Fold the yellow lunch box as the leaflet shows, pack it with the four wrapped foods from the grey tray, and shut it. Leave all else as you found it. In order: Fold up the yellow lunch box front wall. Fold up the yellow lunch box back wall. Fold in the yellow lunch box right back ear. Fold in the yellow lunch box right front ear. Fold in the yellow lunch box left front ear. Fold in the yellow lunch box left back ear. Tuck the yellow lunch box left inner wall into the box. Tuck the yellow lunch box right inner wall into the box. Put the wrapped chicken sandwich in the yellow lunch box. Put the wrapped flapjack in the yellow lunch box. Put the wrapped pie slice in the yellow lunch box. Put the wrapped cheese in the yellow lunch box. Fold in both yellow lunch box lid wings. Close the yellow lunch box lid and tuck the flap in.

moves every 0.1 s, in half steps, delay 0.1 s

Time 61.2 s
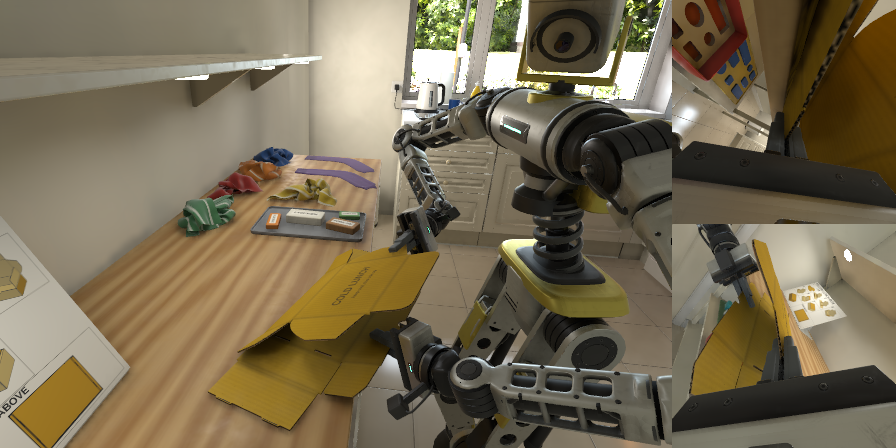C525 R535602437438510422460411520003e559565544 L522622394446527580472405514003e608576317

hold
hold
hold
hold
hold
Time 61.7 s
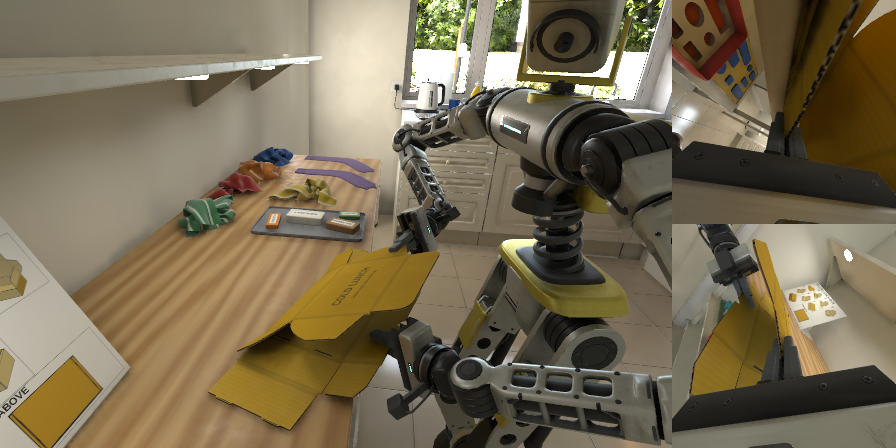C525 R535602437438510422460411520003e559565544 L522622394446527580472405514003e608576317

hold
R492494506494500482500
R482478511490500472500
R475470513488500468500
R475470513488500468500 L498498499500500497500
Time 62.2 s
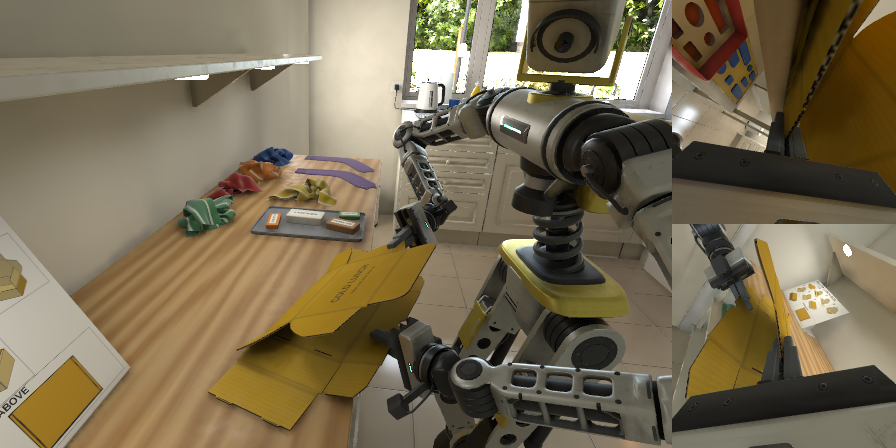C525 R533598438440513421451417524002e560560547 L522622394446527580472405514003e608576317

R474470515487500470500 L499496502495500488500
R473472516485502471500 L497494503490500478500
R470474516488502474500 L496492505488502474500
R468476515490500475500 L495492503490502475500
R471478515490500475500 L497492503491502477500e444446483
